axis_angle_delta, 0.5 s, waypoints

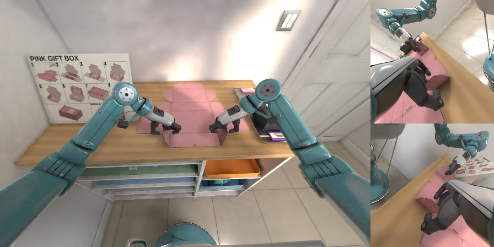R 482 -176 38, 0 0 -100, 0 100 0, 30, tips 16 16 107, 16 78 108, 6 43 74. L 483 62 40, 0 0 -100, 0 100 0, 29, tips 16 -16 107, 16 -78 108, 6 -44 74. Base. Camera 167 -3 452, 67 -3 -74, -4 -100 0

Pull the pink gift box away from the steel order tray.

right position: 0.0 0.1 0.0; rotation: 0.93 -0.34 0.16 0.1; gripper: 2.5; thumb: 0.0 0.4 -0.1; index: 0.0 -0.5 0.0; middle: 0.0 0.0 0.0
left position: -0.1 -0.1 0.0; rotation: -0.72 0.62 -0.31 0.1; gripper: 2.4; thumb: 0.1 -0.5 0.0; index: 0.1 0.5 0.0; middle: 0.0 0.0 0.0
base: 0.0 0.0 0.0
